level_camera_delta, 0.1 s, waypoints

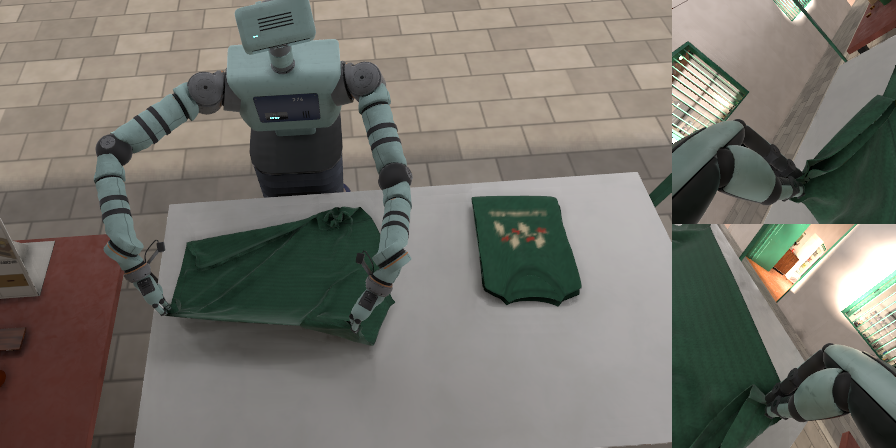R -503 1162 412, 8 98 -16, 47 -18 -87, 0, tips 12 34 106, 19 41 105, 5 43 106. L 11 1104 340, -15 96 -25, 50 29 82, 0, tips 12 -31 106, 18 -41 105, 6 -43 107. Base. Camera 1284, -3 87 50, 100 4 0

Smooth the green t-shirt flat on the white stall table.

R501495513504502502501t503527488i497485492m499491495 L501494517506504497500t504473488i497515493m498511494 B500500500
